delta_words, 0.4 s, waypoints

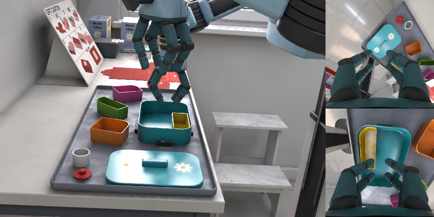R 35 324 923, 2 100 0, -99 1 -10, 22, tips 19 -19 130, 19 19 131, -19 19 131, -19 -19 131. L 7 167 674, 1 100 0, -72 1 69, 29, tips 19 21 131, 19 -24 131, -19 -24 131, -19 24 131. Base. Camera 422, 2 36 93, 100 -6 0

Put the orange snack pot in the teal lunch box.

R left 32 up 15 away 42 ccw 9 tipleft 1i500500500m500500500r500500500 L left 29 down 31 away 37 ccw 30 close 6t500499499i500503500m500503500r500496499 B500500500
